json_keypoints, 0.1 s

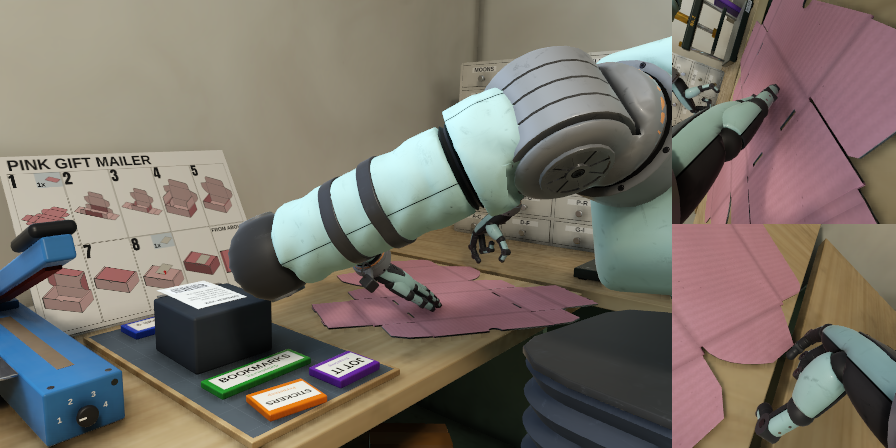R 568 -288 831, -25 4 -97, 96 -12 -26, 39, tips 13 4 97, 12 75 97, 5 37 62. L 495 46 789, 27 -8 -96, 19 98 -3, 25, tips 47 -87 63, 22 -121 81, 4 -129 86. Base. Camera -206 660 1118, 81 -56 -17, -57 -82 1
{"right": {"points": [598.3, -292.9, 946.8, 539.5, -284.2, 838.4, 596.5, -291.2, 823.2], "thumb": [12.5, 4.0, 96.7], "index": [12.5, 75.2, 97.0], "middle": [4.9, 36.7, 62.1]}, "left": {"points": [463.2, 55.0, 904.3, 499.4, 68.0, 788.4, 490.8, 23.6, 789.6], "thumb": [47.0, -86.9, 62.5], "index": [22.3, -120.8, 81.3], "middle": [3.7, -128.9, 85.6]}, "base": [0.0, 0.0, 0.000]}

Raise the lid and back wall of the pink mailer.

{"right": {"points": [634.3, -292.5, 946.2, 572.9, -283.8, 839.3, 629.3, -291.3, 822.7], "thumb": [12.4, 3.9, 96.6], "index": [12.5, 75.1, 97.1], "middle": [4.9, 36.0, 62.2]}, "left": {"points": [463.4, 53.2, 899.7, 498.7, 61.7, 784.3, 493.1, 32.2, 784.3], "index": [23.3, -113.8, 88.3], "middle": [5.1, -126.8, 88.0]}, "base": [0.1, -0.1, 0.000]}
